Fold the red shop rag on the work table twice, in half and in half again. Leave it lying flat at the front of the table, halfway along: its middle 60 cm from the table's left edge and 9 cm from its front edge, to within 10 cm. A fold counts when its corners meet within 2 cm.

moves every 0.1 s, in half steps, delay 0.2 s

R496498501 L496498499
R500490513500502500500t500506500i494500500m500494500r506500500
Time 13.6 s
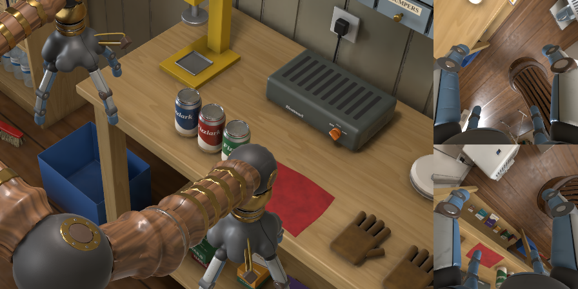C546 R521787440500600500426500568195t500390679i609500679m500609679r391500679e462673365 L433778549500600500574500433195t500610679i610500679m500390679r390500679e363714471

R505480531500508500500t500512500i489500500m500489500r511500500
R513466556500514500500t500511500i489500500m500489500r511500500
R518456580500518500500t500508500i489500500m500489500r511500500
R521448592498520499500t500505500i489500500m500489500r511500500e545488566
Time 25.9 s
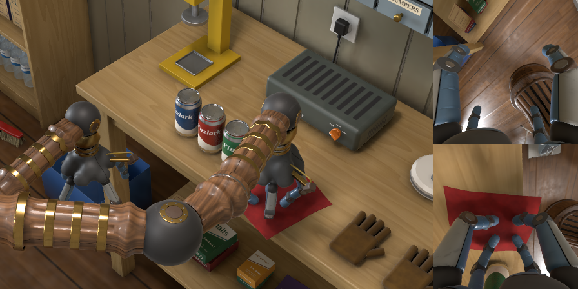C546 R543830518501600500400501506049t500466679i534500679m500534679r465500679e488746430 L433869549500600500574500433195t500610679i610500679m500390679r390500679e363804471

R493500496498482499500
R495500496498490499500r499501500
hold
hold
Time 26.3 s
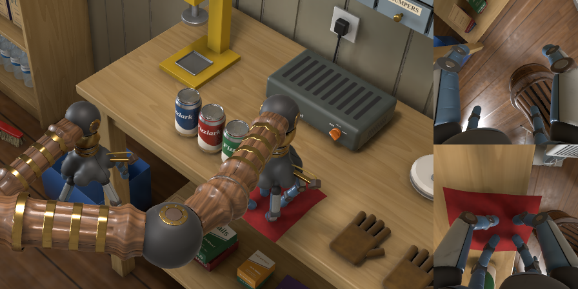C546 R541830517500600500401500488050t500466679i535500679m500535679r466500679e488745428 L433869549500600500574500433195t500610679i610500679m500390679r390500679e363804471

R498494499
R496488499
R486484490501504498500r499500500
R477482481501508498500i499501499m499500499r500499500
R466486467501510498500
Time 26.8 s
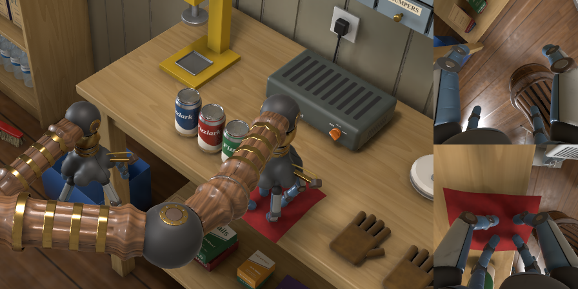C546 R541829517500600499401500487050t500466679i536499679m501535679r465501679e488744428 L433869549500600500574500433195t500610679i610500679m500390679r390500679e363804471

R458494460502508499500m499499500e495500446
R456504458508504494500e490504428
R459510461514502489500
R469510470519500485500
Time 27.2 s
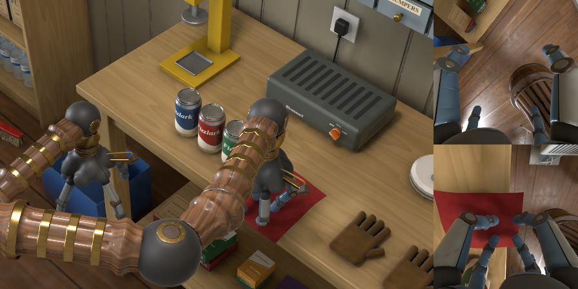C546 R535827510502600500400502494050t500466679i534500679m500535679r465500679e487743417 L433869549500600500574500433195t500610679i610500679m500390679r390500679e363804471

R482508482525500480500
R488508490527500479500
R490508493527500479500
R493506496526500476500
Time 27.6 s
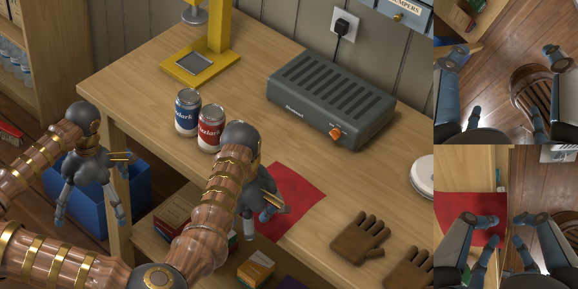C546 R529829504514598514401515496049t500466679i534500678m500535679r465500679e482748397 L433869549500600500574500433195t500610679i610500679m500390679r390500679e363804471

R493508496526500476500e460546438
R493508496528500477500
R495508496528500477500
R495510496526500476500
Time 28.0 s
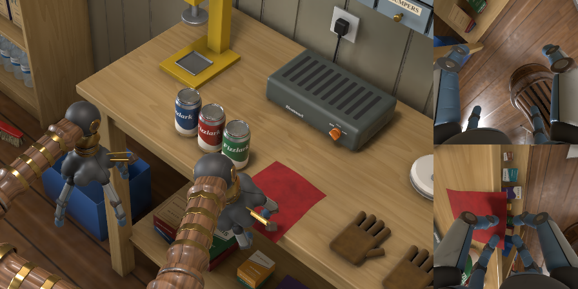C546 R529831503532588535406534501049t500466679i535500678m500535679r465500679e472760379 L433869549500600500574500433195t500610679i610500679m500390679r390500679e363804471

R495508496526500476500
R496508499526500476500
R501508504528500475500
R502510507528500475500
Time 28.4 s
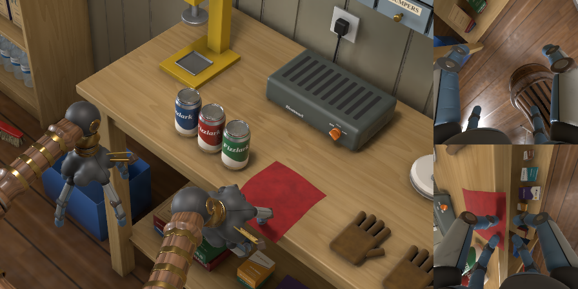C546 R529833503545575549412547508049t500466679i535500678m500535679r465500679e462772371 L433869549500600500574500433195t500610679i610500679m500390679r390500679e363804471

R504508507526500476500
R506504508523500478500
R504500507520500481500
R501492504514500488500
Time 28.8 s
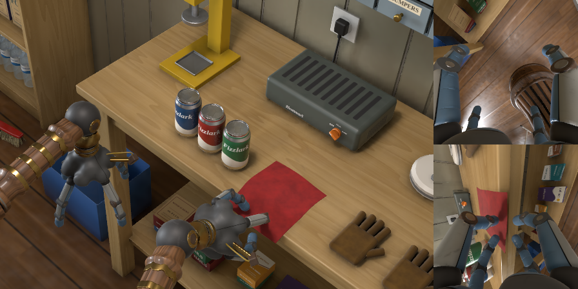C546 R530834505556554562422559519049t500466679i535500678m500535679r465500679e447791367 L433869549500600500574500433195t500610679i610500679m500390679r390500679e363804472

R498486501
hold
R498496499
hold
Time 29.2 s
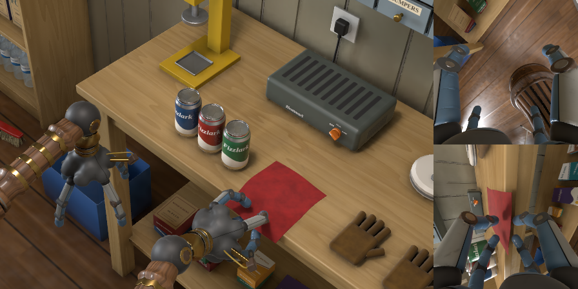C546 R531833506560542568427564525049t500466679i535500678m500535679r465500679e439800367 L433869549500600500574500433195t500610679i610500679m500390679r390500679e363804472

R498496499
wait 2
R499498498
hold
R498496499
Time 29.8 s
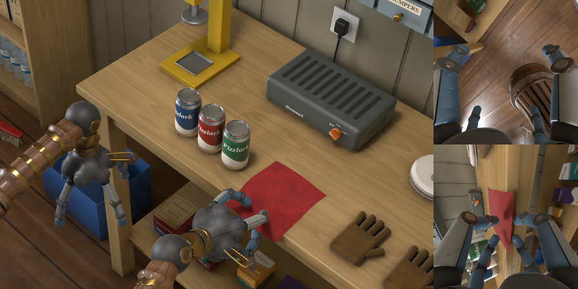C546 R531832506560542568427564525049t500466679i535500678m500535679r465500679e439799367 L433869549500600500574500433195t500610679i610500679m500390679r390500679e363804472

R498496499
hold
hold
Rt500505500i495500500m500494500r505500500
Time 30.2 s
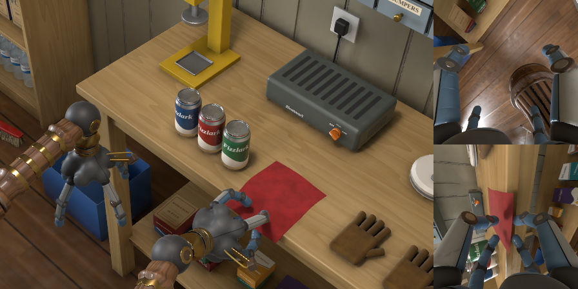C546 R531832506560542568427564525049t500466679i535500678m500535679r465500679e439799367 L433869549500600500574500433195t500610679i610500679m500390679r390500679e363804472

Rt500511500i490500500m500488500r511500500
Rt500512500i489500500m500487499r512500500
Rt500512500i488500500m500486499r513500500
Rt500511500i488500500m500489500r512500500
Rt500505500i495500500m500495500r506500500
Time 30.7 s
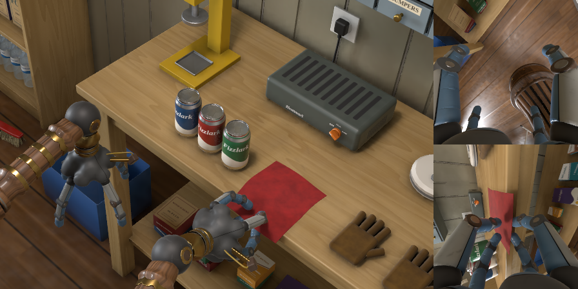C546 R531832506560542568427564525030t500475679i527500679m500525679r474500679e439799367 L433869549500600500574500433195t500610679i610500679m500390679r390500679e363804472

Rt500504500i494500500m500496500r505500499
Rt500502499i497500498m500496498r504500498
Rt500501500i497500500m500498500r503500500
Ri498500500m500499500r502500500
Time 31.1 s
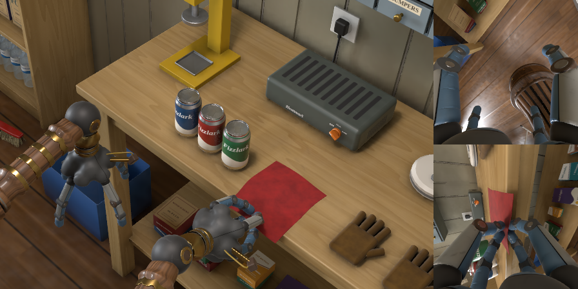C546 R531832506560542568427564525011t500485679i517500679m500516679r484500679e439799367 L433869549500600500574500433195t500610679i610500679m500390679r390500679e363804472

hold
Rt500501500i497499499m500499499
Rr502501499
Rt500502499i496500498m500496498r504501498
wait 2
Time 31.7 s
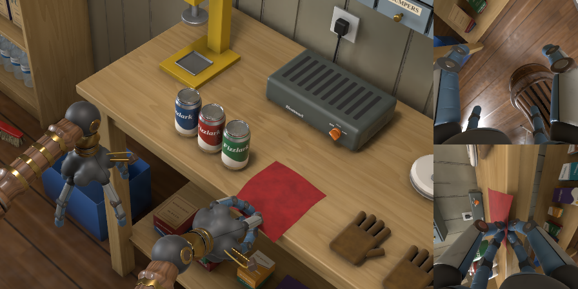C546 R531832506560542568427564525009t500486679i515500680m501515679r485500680e439799367 L433869549500600500574500433195t500610679i610500679m500390679r390500679e363804472

hold
hold
R498494501494500505500
R499490502486500511500
R503484505480500517500e571428507
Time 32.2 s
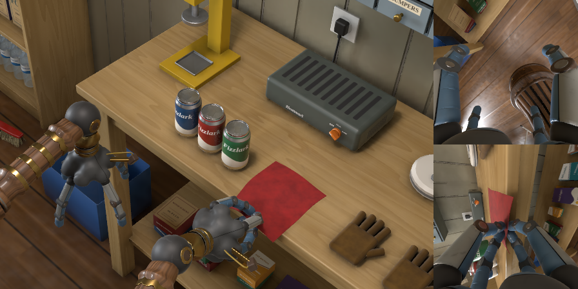C546 R531832506560543567427564525008t500486679i515501679m501514679r486499679e439799367 L433869549500600500574500433195t500610679i610500679m500390679r390500679e363804472

R502482507475500522500e587408516
R503478509472500525500e594394526
R505476510472500525500e591390538
R505476510472500525500r503501499
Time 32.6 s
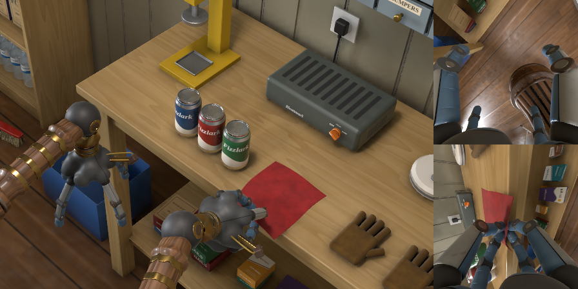C546 R532830507553561559419557515008t500486679i515501679m501514679r486499679e453785368 L433869549500600500574500433195t500610679i610500679m500390679r390500679e363804472

R505476510472500525500
R509474513472500525500
R511476514472500525500
R512474516472500523500
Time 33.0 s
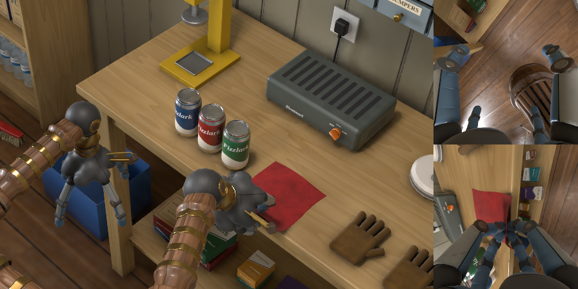C546 R534826509540580544410542505007t500487679i515501679m501514679r487499679e470763377 L433869549500600500574500433195t500610679i610500679m500390679r390500679e363804471

R512474516472500523500
R513474519472500525500
R515476519472500525500
R517476522472500523500
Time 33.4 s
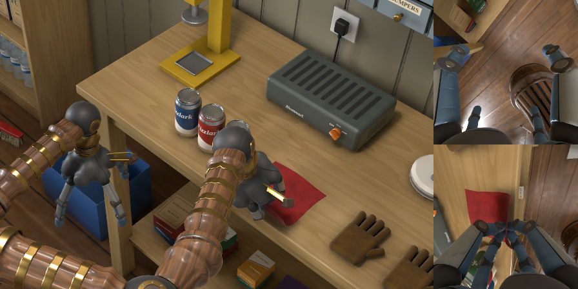C546 R536821511524594526403525498007t500487679i515501679m502514679r487499679e481747394 L433869549500600500574500433195t500610679i610500679m500390679r390500679e363804471

R518474522472500523500e524464616
R520474525472500523500e517468624
R521476527472500523500e511480639
R526480533475500520500e500492642
